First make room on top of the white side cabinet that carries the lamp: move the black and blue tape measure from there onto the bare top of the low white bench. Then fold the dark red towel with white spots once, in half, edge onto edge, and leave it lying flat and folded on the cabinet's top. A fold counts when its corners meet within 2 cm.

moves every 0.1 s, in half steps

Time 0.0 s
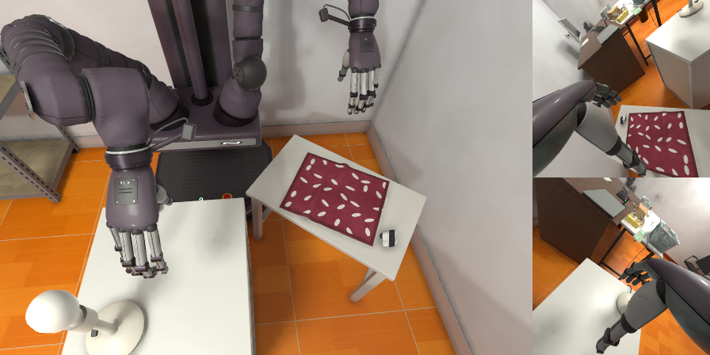C554 R455621305500600500508500400114t515476637i521609641m504609641r487610636l472611618e387580394 L558623409500600500492500600114t515524637i521391641m504391640r487390636l472389618e491562496

R499498502t500501500i500499500m500499500r500499500l500499500 L499498502
R489508514499498502500t500511502i500488500m500488500r500488500l501490503
R473522536498496508500
R454540562498494513500t500517502i500488500m500488500r500488500l500485501
R441552580496492518500t500514500i500488500m500488500r500488500l500488500
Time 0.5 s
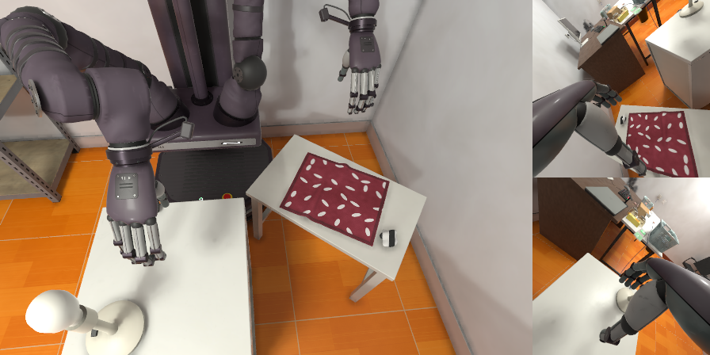C554 R451624311496600499510500401090t515491640i521596641m504596641r488597636l473596621e383577398 L558623409500600500492500600114t515524637i521391641m504391640r487390636l472389618e491562496

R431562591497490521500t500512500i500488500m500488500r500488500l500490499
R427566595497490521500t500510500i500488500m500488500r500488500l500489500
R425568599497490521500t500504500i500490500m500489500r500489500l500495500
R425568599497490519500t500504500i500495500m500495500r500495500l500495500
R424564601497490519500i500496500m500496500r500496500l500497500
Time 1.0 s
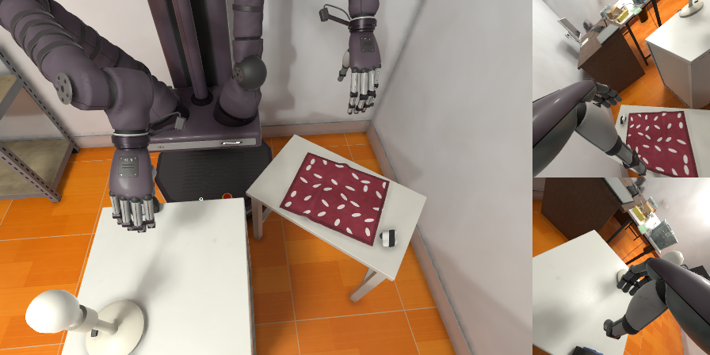C554 R438636327484599496516499401063t515502640i521580641m504580641r488580636l473585621e372569413 L558623409499600500492500600114t515524637i521391641m504391640r487390636l472389618e491562496

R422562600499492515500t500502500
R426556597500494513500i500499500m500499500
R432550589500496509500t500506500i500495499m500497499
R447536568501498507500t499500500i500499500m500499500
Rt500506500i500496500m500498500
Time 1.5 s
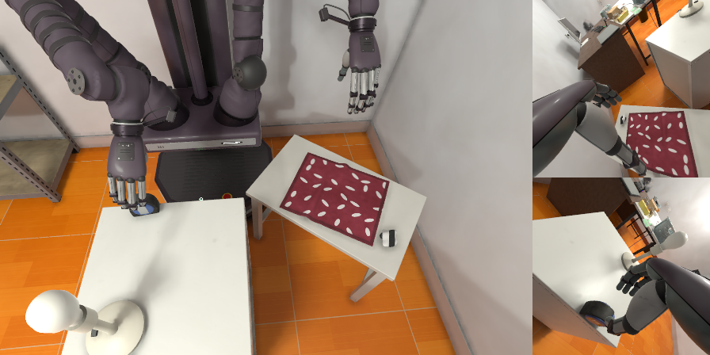C554 R424647346475597494521499402055t515507640i521576640m504578640r488579636l473582621e367563431 L558623409500600500492500600114t515524637i521391641m504391640r487390636l472389618e491562496

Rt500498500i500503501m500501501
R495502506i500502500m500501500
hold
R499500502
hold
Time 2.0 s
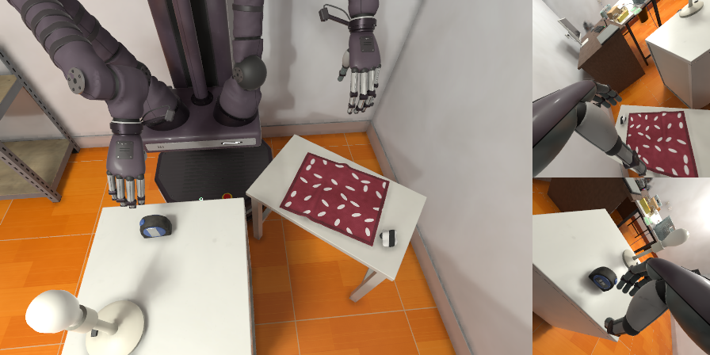C554 R423648347475597495521500402058t515506640i521578641m504578640r488579636l473582621e367562433 L558623409500600500492500600114t515524637i521391641m504391640r487390636l472389618e491562496

hold
R502498496
R516494481
R531490459500502500500
R550490438500504500500
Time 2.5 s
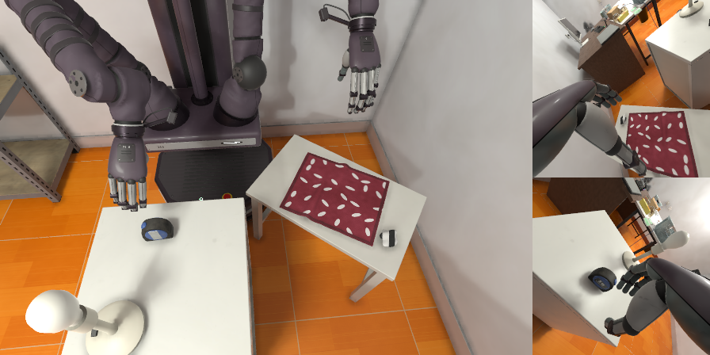C554 R425648345475597495520500402058t515505640i521578641m504578640r488579636l473582621e367563430 L558623409500600500492500600114t515524637i521391641m504391640r487390636l472389618e491562496

R559492424500506500500
R560502423
R553510432
R538510454
hold
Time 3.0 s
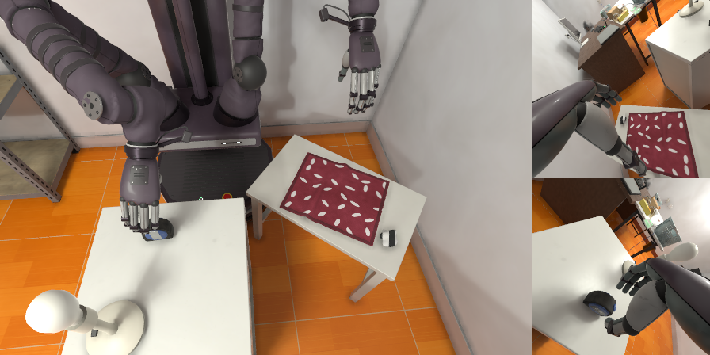C554 R435648331474597496518501402058t515505640i521578641m504579640r488579636l473582621e373569412 L558623409500600500492500600114t515524637i521391641m504391640r487390636l472389618e491562496

hold
R501500498
R500500500498500499500
hold
R499498502
R497502501
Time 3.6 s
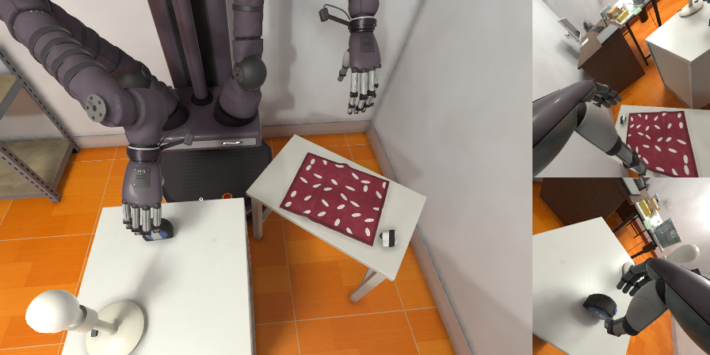C554 R436648330475597496518500402058t515505640i521578641m504579640r488579636l473582621e373570411 L558623409500600500492500600114t515524637i521391641m504391640r487390636l472389618e491562496

R494524499
R491550496
R487572494500498500500
R487580494
R487578494
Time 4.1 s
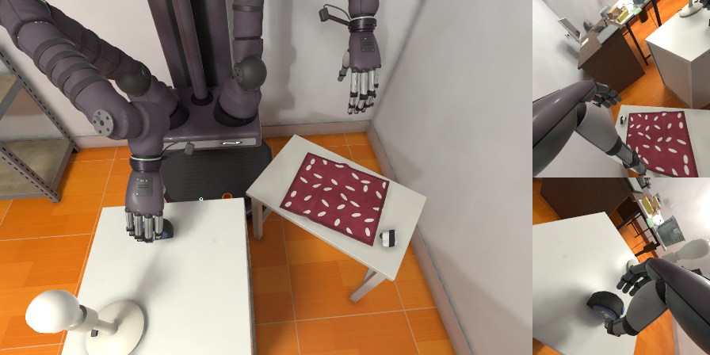C554 R434657329475597495518500402058t515505640i521578641m504579640r488579636l473582621e374572408 L558623409500600500492500600114t515524637i521391641m504391640r487390636l472389618e491562496

R489566495500498500500
R493546496
hold
hold
R499502502
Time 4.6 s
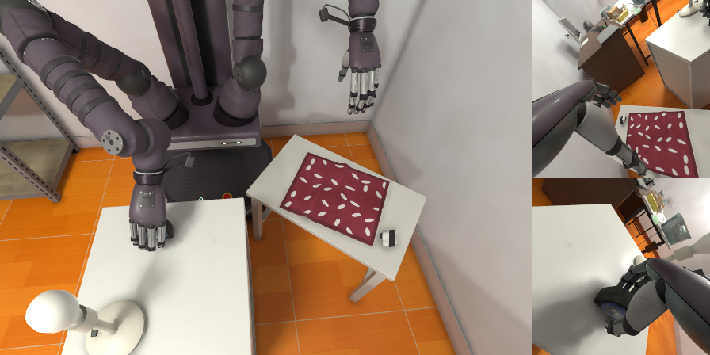C554 R433666328475597495519500402058t515505640i521578641m504579640r488579636l473582621e374574405 L558623409500600500492500600114t515524637i521391641m504391640r487390636l472389618e491562496

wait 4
R499498502
hold
R498496504
hold
hold
hold
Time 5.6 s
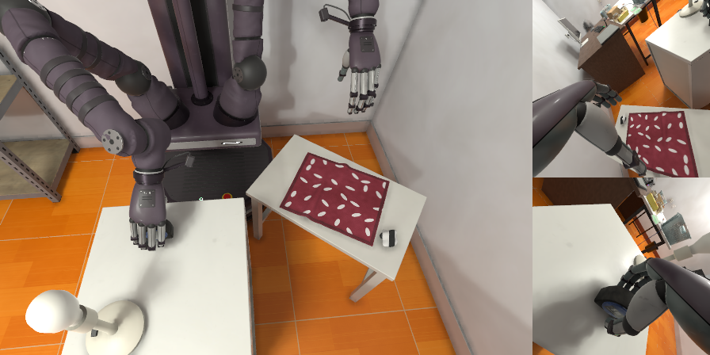C554 R433666328475597495519500402058t515505640i521578641m504579640r488579636l473582621e374574405 L558623409500600500492500600114t515524637i521391641m504391640r487390636l472389618e491562496

hold
Rt500505500i500495500m500495500r500495500l500495500
hold
Rt500505500i500495500m500495500r500495500l500495500
Ri500495500m500495500r500495500l500495500
Ri500495500m500495500r500495500l500495500
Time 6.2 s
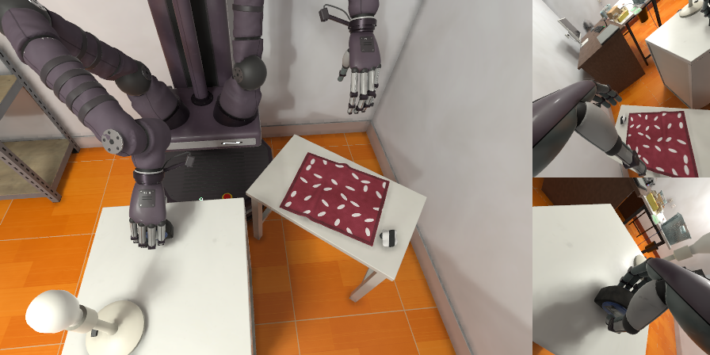C554 R433666328475597495519500402046t515511640i521571641m504571640r488572636l473575621e374574405 L558623409500600500492500600114t515524637i521391641m504391640r487390636l472389618e491562496

Rt500496500i500495500m500495500r500495500l500495500
Ri500495500m500495500r500495500l500495500
Ri500495500m500495500r500495500l500495500
Ri500495500m500495500r500495500l500495500
Ri500495500m500495500r500495500l500495500
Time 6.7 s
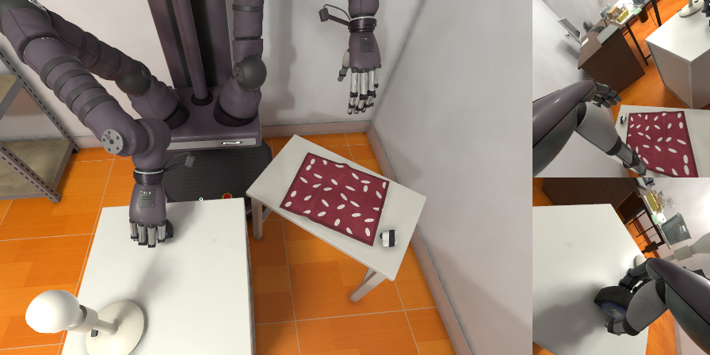C554 R433666328475597495519500402042t515507640i521564641m504564640r488564636l473567621e374574405 L558623409500600500492500600114t515524637i521391641m504391640r487390636l472389618e491562496

Ri500501500m500495500r500495500l500495500
Ri500502500m500495500r500495500l500495500
Rm500498500r500495500l500495500
Rt500506499i500495499m500500499l500496500
Rt500513499i500491498m500499499
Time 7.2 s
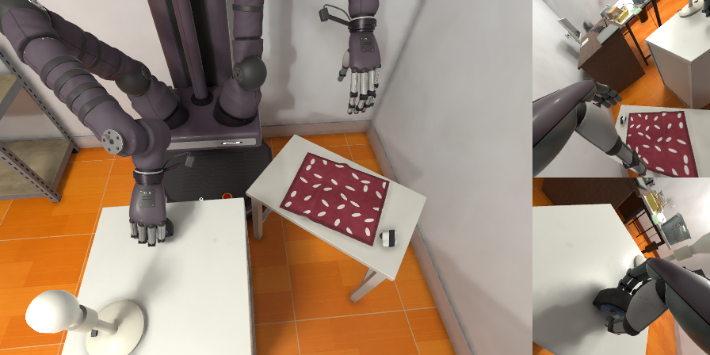C554 R433666328475597495519500402036t515510639i521562640m504560640r488558636l473560621e374574405 L558623409500600500492500600114t515524637i521391641m504391640r487390636l472389618e491562496

Rt501520498i499488497m500497498
Rt501519497i499489497m500494498r500497500l500497500
Rt501518497i499488497m500492498r500496499l500495500
R500486500i500487497
R500464500r501495498l500497500
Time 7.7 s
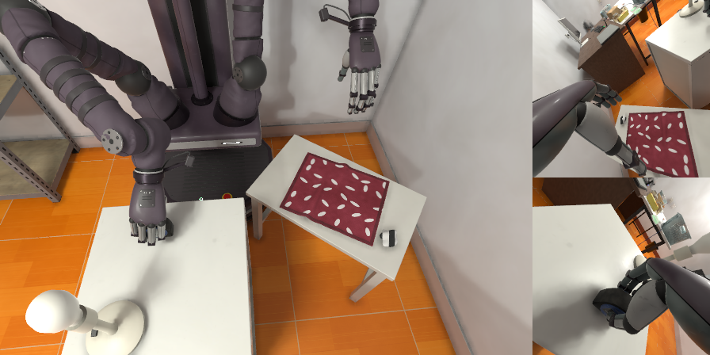C554 R433666328475597495519500402027t516516639i521558641m504557640r487556636l473554621e374574405 L558623409500600500492500600114t515524637i521391641m504391640r487390636l472389618e491562496

R498440499t500518496i499488496
R497422501m500494498
R499428502
R501450503
Rt499519496r500498499
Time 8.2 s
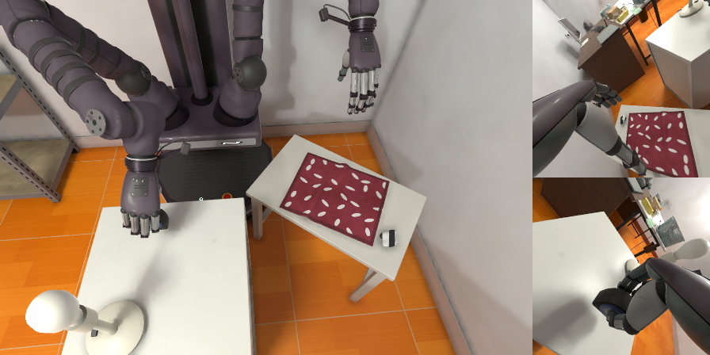C554 R433655328475597495519500402027t516515639i521557641m504556640r488555636l473554621e373571409 L558623409500600500492500600114t515524637i521391641m504391640r487390636l472389618e491562496

hold
hold
hold
R522496524500502500500
R545496549500504500500
R573496578500508500500
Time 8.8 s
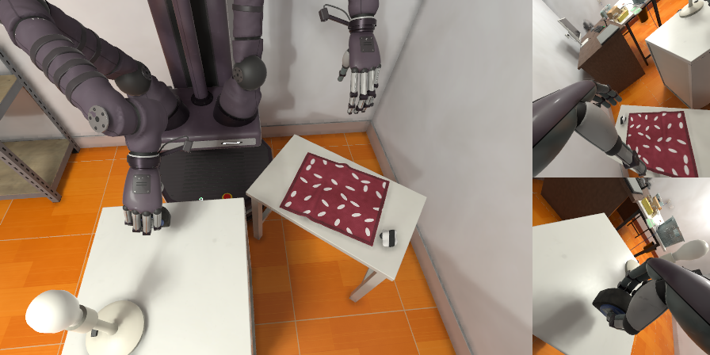C554 R434654329475597496519500402027t516515639i521557641m504556640r488555636l473554621e374571410 L558623409500600500492500600114t515524637i521391641m504391640r487390636l472389618e491562496

R588494594500510500500
R598494606500510500500
R600494609500510500500
R600494609500510500500
R600496609499510502500
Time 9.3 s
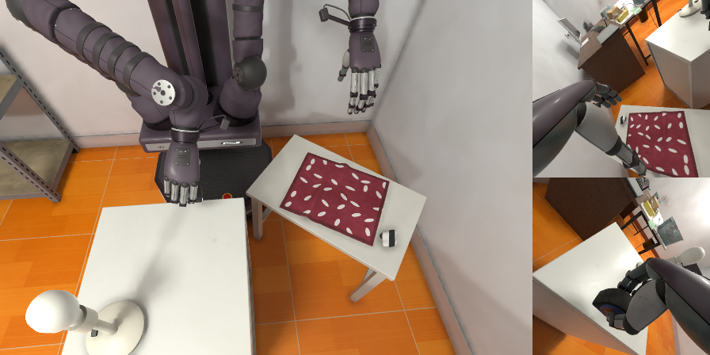C554 R452653347475597497513500401027t516515639i521557641m504556640r488555636l473554621e384569409 L558623409500600500492500600114t515524637i521391641m504391640r487390636l472389618e491562496

R600496609499510502500
R602500610500510500500
R600508609500510500500
R599520606500510500500t498519497i499488495
R595538602500510500500
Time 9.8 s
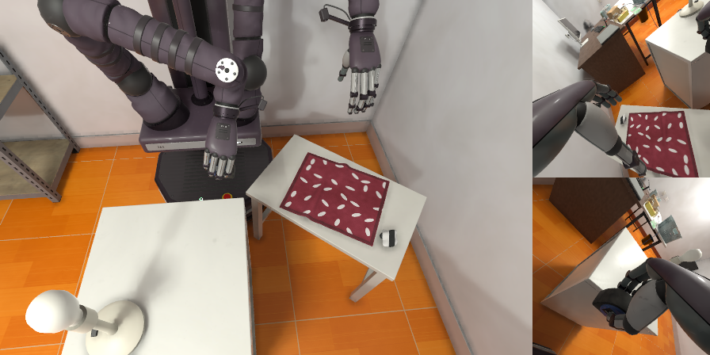C554 R475654370474597499505500400027t516515639i521557641m504556640r488555636l473554621e401570407 L558623409500600500492500600114t515524637i521391641m504391640r487390636l472389618e491562496

R590556598500510500500
R582576591500508500500
R575590583500508500500
R566604575500506500500
R561612567500506500500
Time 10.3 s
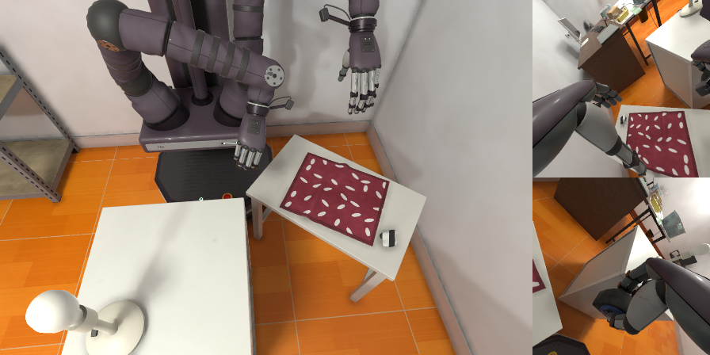C554 R490667385474597500499500400027t515515640i520557640m504556640r487556636l473554621e422578405 L558623409500600500492500600114t515524637i521391641m504391640r487390636l472389618e491562496

R558618564500506500500
R554620562501506498500
R553620559501506498500
R550618558
R544610551500504500500r500498500
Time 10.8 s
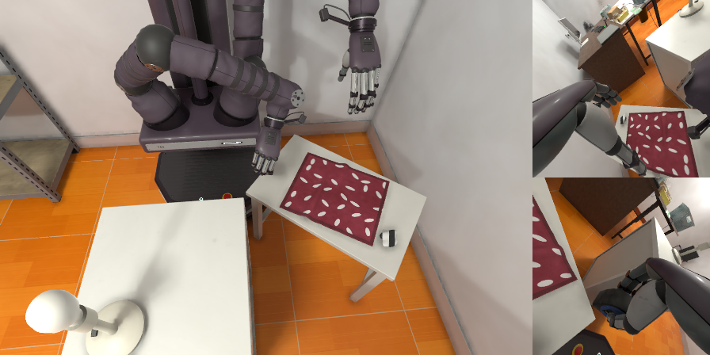C554 R502690397474597501495500400027t515515640i520557640m504556640r487556636l473554621e442591405 L558623409500600500492500600114t515524637i521391641m504391640r487390636l472389618e491562496

R539602543
R529594532498504499500
R520592523
R511586514
R503580508
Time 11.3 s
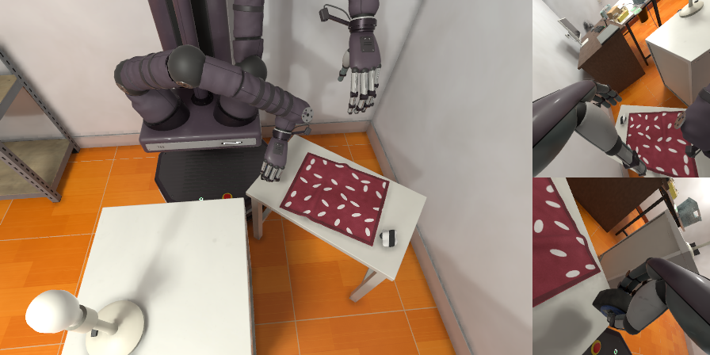C554 R509712404474596502493500400027t515515640i520557640m504556640r487556637l473554621e455604407 L558623409500600500492500600114t515524637i521391641m504391640r487390636l472389618e491562496

R501564503501500498500
R499548502
R500536500
R500528500
R499520502
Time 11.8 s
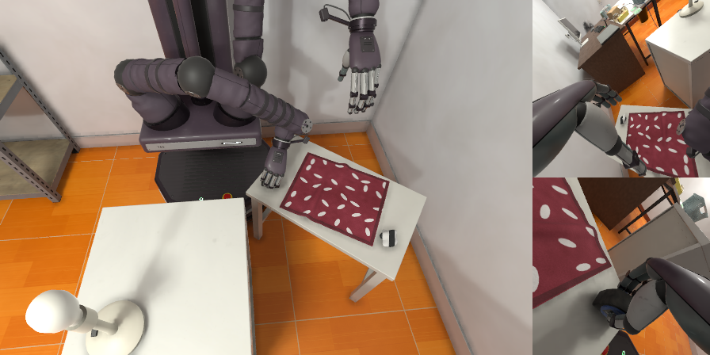C554 R509723404474597502493500400027t515515640i520557640m504556640r487556637l473554621e458610407 L558623409500600500492500600114t515524637i521391641m504391640r487390636l472389618e491562496

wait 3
R497502501t500515498i500491497m501495498
Rt500505499i500497499m500498499r500499500
Rt500499500i500501500m500501500r500501500l500501500
Rt500497500i500503500m500503500r500504500l500504500
Rt500495500i500505500m500505500r500506500l500506500
Rt500486500i500520500m500516500r500522499l500523500
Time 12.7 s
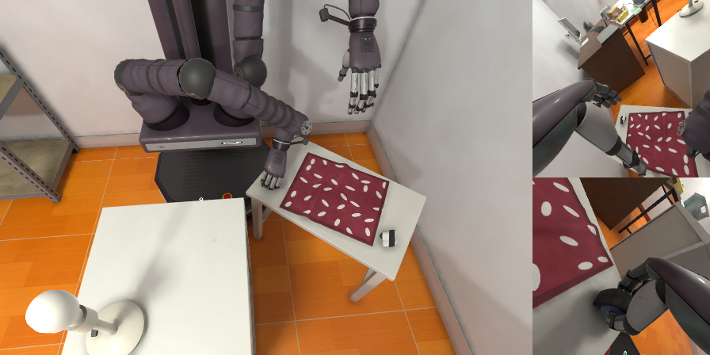C554 R509724404474597502493500400032t515512640i521559641m504558640r487558637l473556621e459611407 L558623409500600500492500600114t515524637i521391641m504391640r487390636l472389618e491562496

Rt500490500i500519500m500518500l500521500
Rt500498500i500513500
Rr500504500l500507499
hold
hold
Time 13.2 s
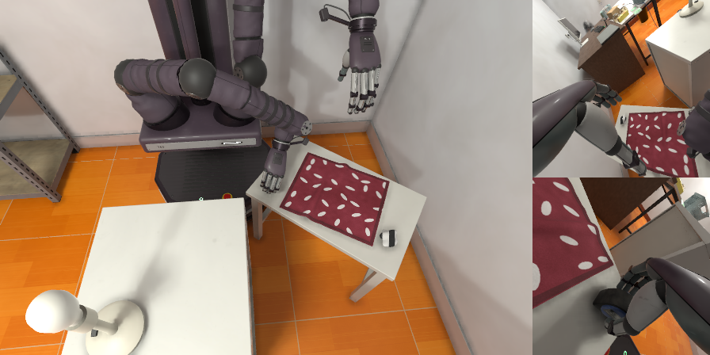C554 R509724404474597502493500400057t515506640i521578641m504577640r487579636l473580620e459611407 L558623409500600500492500600114t515524637i521391641m504391640r487390636l472389618e491562496

Rl500501500
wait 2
Rt500503500i500499500m500499500r500496500l500497500 L512526493500506500500t500490502i500512500m500512500r500512500l501509503
Rt501509499i500495499m500498499 L527556482500510500500t500489502l501510503
Rt500504500i500498500m500499500 L544590473500516500500t500489502i500512500m500512500r500512500l500511501
Rt501509499i500495499m500497499 L553610468498520499500t500487500i500512500m500512500r500512500l500511500
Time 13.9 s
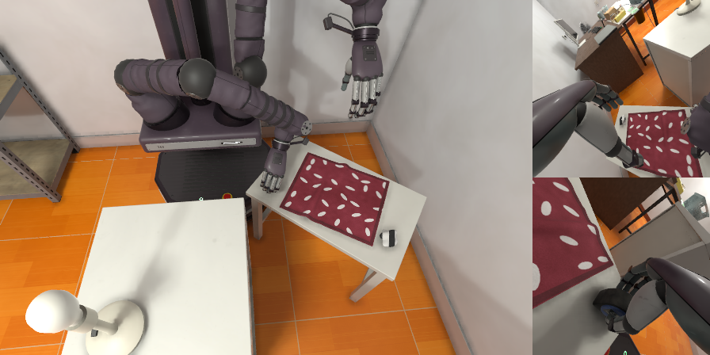C554 R509724404474597502493500400048t515512639i521574640m504576640r487575636l473578620e459611407 L561630407499600500496500600096t515514640i521403641m504402640r488402636l473400621e497562493

Rt500499500i500499500m500500501 L559620466498522499500t500487500i500512500m500512500r500512500l500511499
Rt500506500i500495500m500498500 L560624463498522499500t500489500i500512500m500512500r500512500l500512500
Rt499495501i500502501m500500501 L560626463498522499500t500488500i500512500m500512500r500512500l500511500
R500494500 L562626464498522499500t500491500i500507500m500507500r500507500l500506500
R501468498t500494500 L562626464498522499500t500490500i500504499m500502499r500505500l500504500
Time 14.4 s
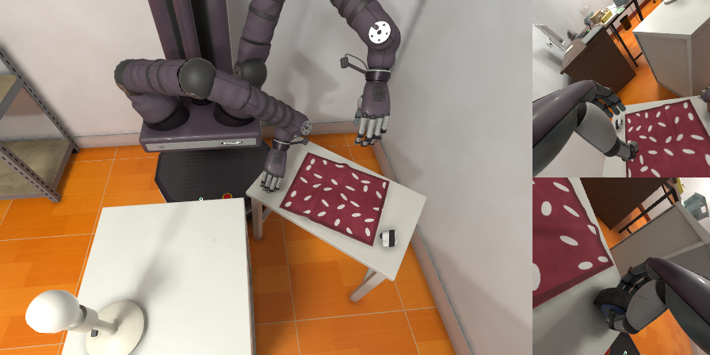C554 R509724404474597502493500400048t515511640i521573641m504575641r487575636l473578620e459611407 L573654399499600499511501599059t515495640i521421641m504421641r488420636l473417621e516561477

R504434500t500498500 L562626464499522497500t500501500i500504500m500504500r500504500l500504500
R514402503499506497500 L562624464499522497500t500501500i500504500m500505500r500504500l500505500
R527388509497512492500 L562624464499524497500t500501500
R544400515495522487500 L564624465498522499500t500497500m500502500
R559426520494530481500 L565626463496522498500t501488499i500507499m500503499e595584375
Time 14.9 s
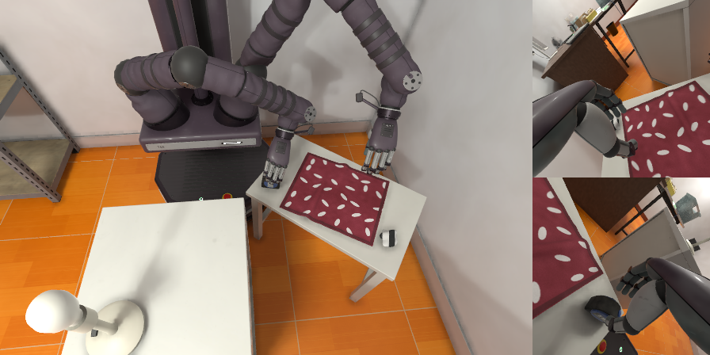C554 R512710405477597502490499401051t515509640i521574641m504575641r487575636l473578620e455603408 L584676392499600500525501597053t515493640i521425641m504425640r488424636l473422621e532568449

R568456524493536479500 L568624462496522498500t500498500i500501500m499500500
R574480527492538476500 L569622460498520499500t500492499i500505499m500502499
R579508530492538476500 L569618458497520501500t499505500i500496500m500499500
R582532529492534476500 L570614456497518501500
R575556528494528481500 L569604460498514499500i500496501m500498501
